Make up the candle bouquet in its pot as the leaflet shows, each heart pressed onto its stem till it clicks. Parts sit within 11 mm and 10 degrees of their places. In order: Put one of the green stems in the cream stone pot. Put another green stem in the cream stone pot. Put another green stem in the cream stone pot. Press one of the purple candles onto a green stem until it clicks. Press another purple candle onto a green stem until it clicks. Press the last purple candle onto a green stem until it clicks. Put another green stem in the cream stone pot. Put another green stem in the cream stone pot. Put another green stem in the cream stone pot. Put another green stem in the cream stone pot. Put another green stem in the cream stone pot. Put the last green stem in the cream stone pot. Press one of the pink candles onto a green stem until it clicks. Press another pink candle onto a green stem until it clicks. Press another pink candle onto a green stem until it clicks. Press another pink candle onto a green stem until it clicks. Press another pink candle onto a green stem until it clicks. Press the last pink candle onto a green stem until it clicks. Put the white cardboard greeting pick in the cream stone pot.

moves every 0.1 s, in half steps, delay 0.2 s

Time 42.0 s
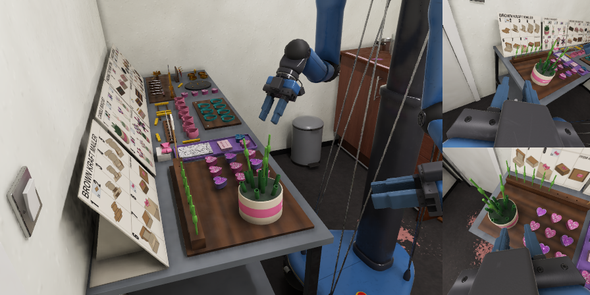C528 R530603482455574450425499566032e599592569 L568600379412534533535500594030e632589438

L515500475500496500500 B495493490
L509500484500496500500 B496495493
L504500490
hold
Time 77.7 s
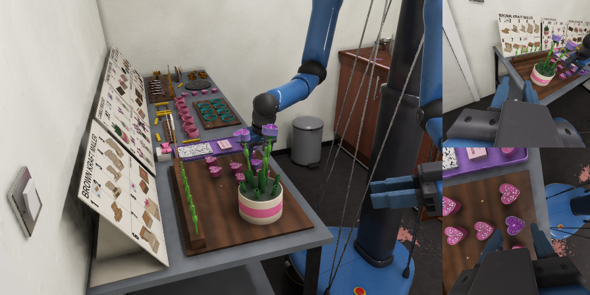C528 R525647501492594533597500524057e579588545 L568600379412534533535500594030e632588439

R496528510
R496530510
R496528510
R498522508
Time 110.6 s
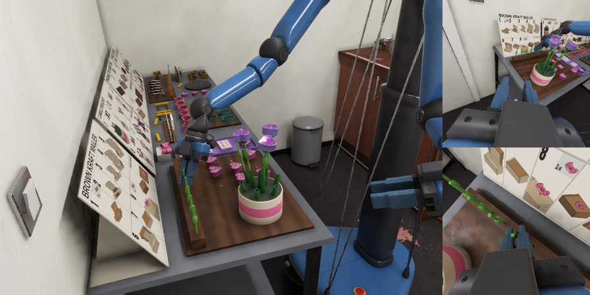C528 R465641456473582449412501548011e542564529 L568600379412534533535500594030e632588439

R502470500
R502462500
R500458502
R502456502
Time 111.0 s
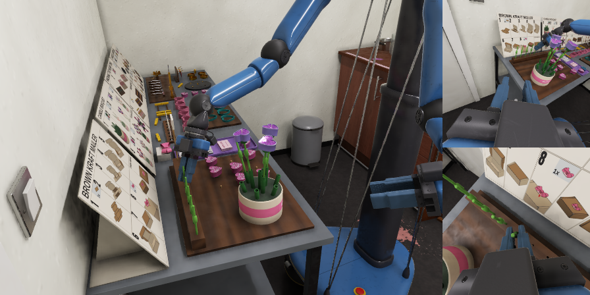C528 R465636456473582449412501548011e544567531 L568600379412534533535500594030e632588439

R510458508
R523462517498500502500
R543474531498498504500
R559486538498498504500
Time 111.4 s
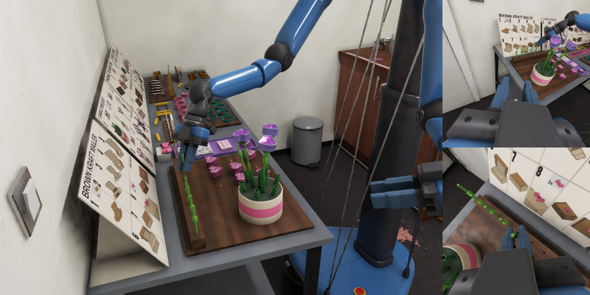C528 R467626457473582449412501548011e549572534 L568600379412534533535500594030e632588439

R569492538498498504500
R573494531498498506500
R575496525498498506500
R575496521498500504500
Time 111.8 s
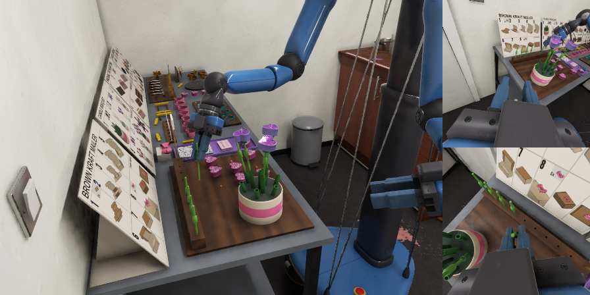C528 R480623465471580448412498547011e564584544 L568600379412534533535500594030e632588439

R575496519498500506500
R577498515500498506500
R578496511500498506500
R578494507498498506500
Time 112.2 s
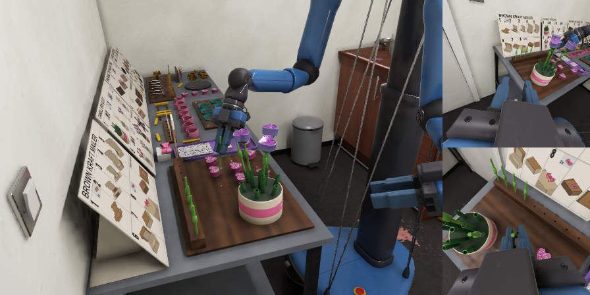C528 R497622470467578447412494546011e579590552 L568600379412534533535500594030e632588439

R578494501498498506500
R578494497498500506500
R576492491498500506500
R576488485498498506500
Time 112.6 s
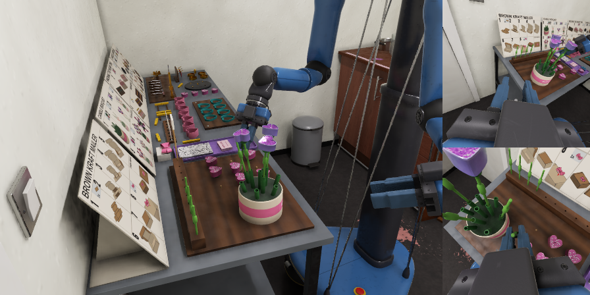C528 R514621471464576446411490545011e591592561 L568600379412534533535500594030e632588439

R571486476496498508500
R567482468496500508500
R561476458498500508500
R550472450498498510500
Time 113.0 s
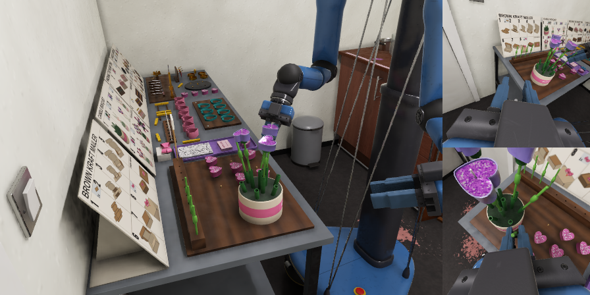C528 R531618467460573444412486545011e595593566 L568600379412534533535500594030e632588439

R534470443498498508500
R518472443498498506500
R506480454498498506500
R501490466
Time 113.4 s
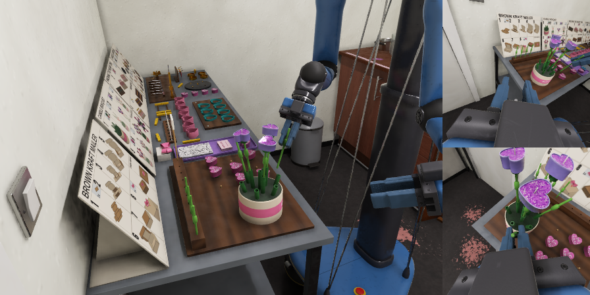C528 R540612455455569443413481545011e593592560 L568600379412534533535500594030e632588439

R497502482498500502500
R496510494
R498508502
hold
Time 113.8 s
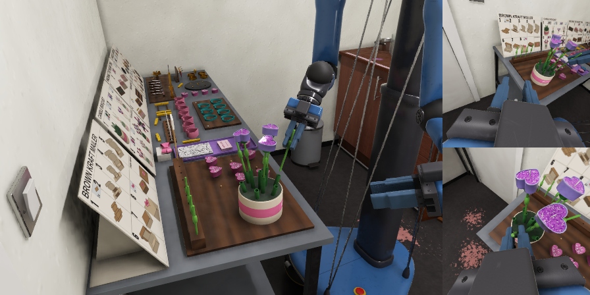C528 R540611449454567443413479545011e592592556 L568600379412534533535500594030e632588439

hold
hold
R500504500
R498508500
R498508500
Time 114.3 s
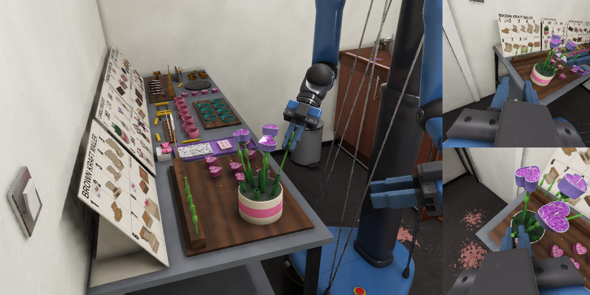C528 R540611449454567442413479545011e592592556 L568600379412534533535500594030e632588439

R498508502
R498512500
R496516498
R494516498
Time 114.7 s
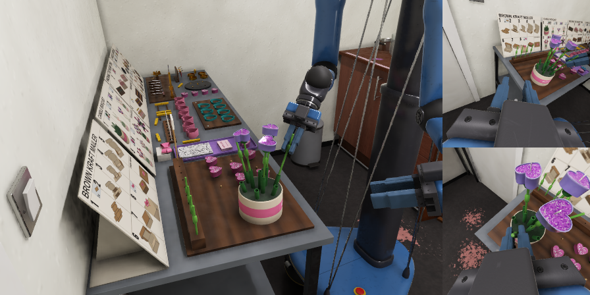C528 R540614449454567442413479545011e593592557 L568600379412534533535500594030e632588439

R494516498
R496516498
R496518500
R496516500
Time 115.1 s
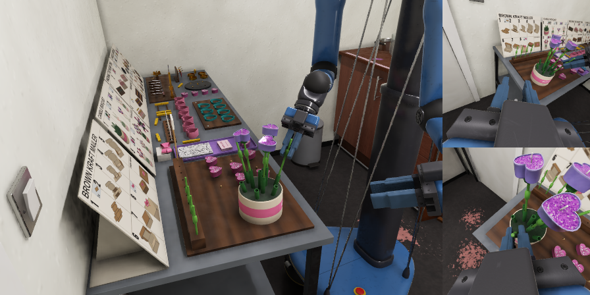C528 R539617449454567442413479545011e592592557 L568600379412534533535500594030e632588439

R496514500
hold
R500504500
hold
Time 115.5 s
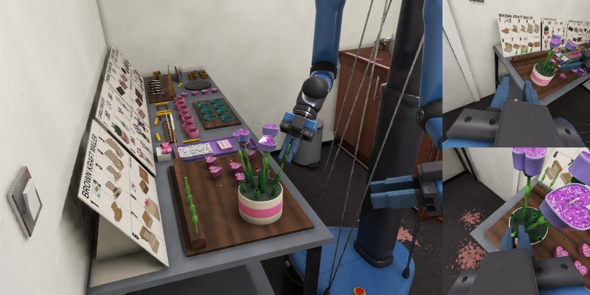C528 R538620449453567442413479545011e592592557 L568600379412534533535500594030e632588439

hold
R500504500502500498515
hold
hold
hold
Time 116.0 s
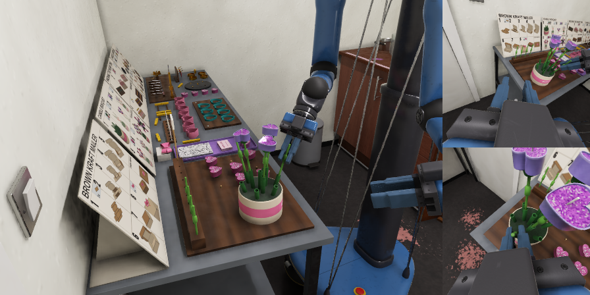C528 R538620449453567442413479545011e592592557 L568600379412534533535500594030e632588439

hold
hold
R502496502
R504492506
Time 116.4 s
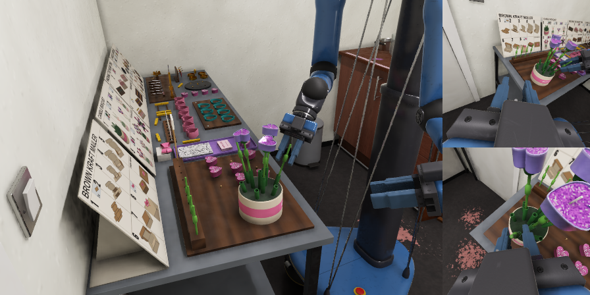C528 R538621449454568443413479545026e592592557 L568600379412534533535500594030e632588439

R508486512
R515480518
R519474521
R517474523
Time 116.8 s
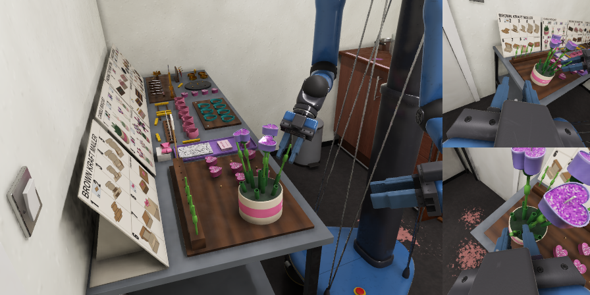C528 R539619451454568443413479545026e593592559 L568600379412534533535500594030e632588439

R515478520
R510484514
R506490508
hold
